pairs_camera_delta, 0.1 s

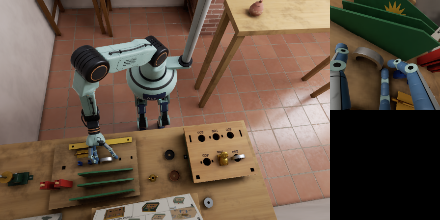R -354 267 971, 8 98 16, -99 10 -13, 67, tips 0 -94 141, 13 8 146, -13 7 147. Base. Camera 1870, 7 -43 -90

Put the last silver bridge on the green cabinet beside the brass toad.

position x=+4 y=+0 z=+0 grip=-20 thumb thumb_x=+0 thumb_y=+25 thumb_z=+5 index index_x=-3 index_y=-2 index_z=+0 middle middle_x=+3 middle_y=-2 middle_z=+0 | base forward=+0 left=+0 turn_left=+0.0
